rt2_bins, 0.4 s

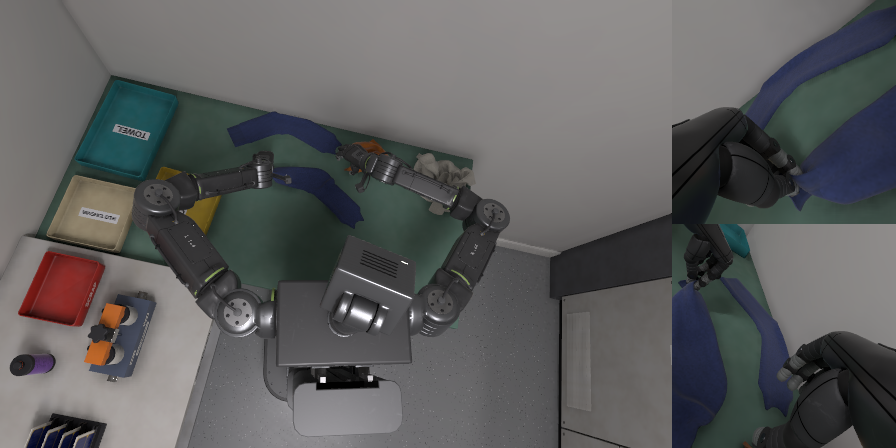R 544 -58 132, 13 11 -98, 76 62 18, 45, tips 13 10 104, 18 68 105, 3 68 105, -10 68 102, -23 70 91. L 555 184 56, 1 0 -100, -100 1 -1, 0, tips 10 -34 104, 18 -41 105, 4 -43 106, -11 -38 103, -23 -40 91. Base. Camera 6 103 1213, 30 -11 -95, -2 -99 11

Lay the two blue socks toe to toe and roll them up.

0 128 128 128 128 128 128 112 128 128 128 128 128 128 128 128 128 128 128 128 128 128 128 116 132 114 129 129 139 255 128 128 128 128 128 128 128 128 128 128 128 128 128 128 128 128 128 128
